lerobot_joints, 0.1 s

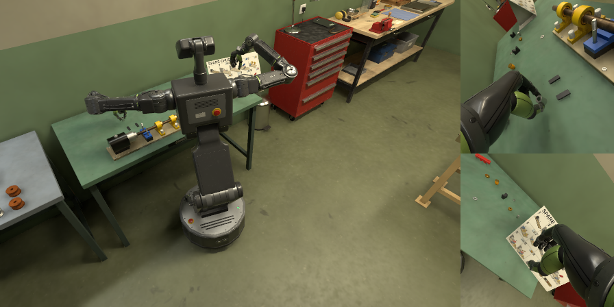R joints 68 82 -41 119 97 -79 8, 402 -318 1157, 0 1 -100, 87 50 1, 34, tips 15 22 124, 21 71 125, 4 71 125, -12 72 122, -28 74 109. L joints 85 77 -109 71 138 -64 -94, 424 471 909, 0 -1 -100, -36 93 -1, 4, tips 15 -32 124, 16 -59 125, 7 -44 64, -10 -40 58, -21 -40 52. Torso joints 470. Base. Camera -1131 228 1980, 67 -22 -71, -31 -95 0
{"right_j1.pos": 68.4, "right_j2.pos": 82.2, "right_j3.pos": -40.6, "right_j4.pos": 119.0, "right_j5.pos": 96.6, "right_j6.pos": -78.6, "right_j7.pos": 7.9, "right_grip.pos": 36, "right_thumb_x.pos": 14.8, "right_thumb_y.pos": 22.0, "right_thumb_z.pos": 124.3, "right_index_x.pos": 21.0, "right_index_y.pos": 70.9, "right_index_z.pos": 125.2, "right_middle_x.pos": 4.5, "right_middle_y.pos": 71.4, "right_middle_z.pos": 125.4, "right_ring_x.pos": -12.1, "right_ring_y.pos": 72.1, "right_ring_z.pos": 121.5, "right_little_x.pos": -27.5, "right_little_y.pos": 73.7, "right_little_z.pos": 109.1, "left_j1.pos": 85.5, "left_j2.pos": 76.8, "left_j3.pos": -109.1, "left_j4.pos": 71.2, "left_j5.pos": 138.4, "left_j6.pos": -63.7, "left_j7.pos": -93.7, "left_grip.pos": 5, "left_thumb_x.pos": 14.8, "left_thumb_y.pos": -32.3, "left_thumb_z.pos": 124.0, "left_index_x.pos": 15.6, "left_index_y.pos": -59.2, "left_index_z.pos": 125.4, "left_middle_x.pos": 6.7, "left_middle_y.pos": -44.0, "left_middle_z.pos": 64.4, "left_ring_x.pos": -9.6, "left_ring_y.pos": -40.5, "left_ring_z.pos": 57.7, "left_little_x.pos": -21.5, "left_little_y.pos": -40.5, "left_little_z.pos": 52.1, "t1.pos": 470.0, "forward.pos": 0.0, "left.pos": 0.0, "turn_left.pos": 0.0}

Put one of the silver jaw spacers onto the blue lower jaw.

{"right_j1.pos": 68.4, "right_j2.pos": 82.1, "right_j3.pos": -40.6, "right_j4.pos": 118.9, "right_j5.pos": 96.6, "right_j6.pos": -78.7, "right_j7.pos": 7.9, "right_grip.pos": 36, "right_thumb_x.pos": 14.6, "right_thumb_y.pos": 22.3, "right_thumb_z.pos": 124.1, "right_index_x.pos": 20.8, "right_index_y.pos": 70.9, "right_index_z.pos": 125.8, "right_middle_x.pos": 4.5, "right_middle_y.pos": 71.5, "right_middle_z.pos": 125.5, "right_ring_x.pos": -12.3, "right_ring_y.pos": 71.8, "right_ring_z.pos": 121.0, "right_little_x.pos": -27.3, "right_little_y.pos": 73.4, "right_little_z.pos": 109.1, "left_j1.pos": 89.7, "left_j2.pos": 84.4, "left_j3.pos": -108.0, "left_j4.pos": 85.2, "left_j5.pos": 131.0, "left_j6.pos": -62.8, "left_j7.pos": -84.2, "left_grip.pos": 0, "left_thumb_x.pos": 16.8, "left_thumb_y.pos": -46.3, "left_thumb_z.pos": 120.0, "left_index_x.pos": 17.4, "left_index_y.pos": -45.3, "left_index_z.pos": 120.1, "left_middle_x.pos": 6.7, "left_middle_y.pos": -45.0, "left_middle_z.pos": 62.5, "left_ring_x.pos": -10.1, "left_ring_y.pos": -41.2, "left_ring_z.pos": 56.9, "left_little_x.pos": -21.4, "left_little_y.pos": -41.3, "left_little_z.pos": 51.4, "t1.pos": 470.0, "forward.pos": -0.1, "left.pos": 0.1, "turn_left.pos": 0.0}
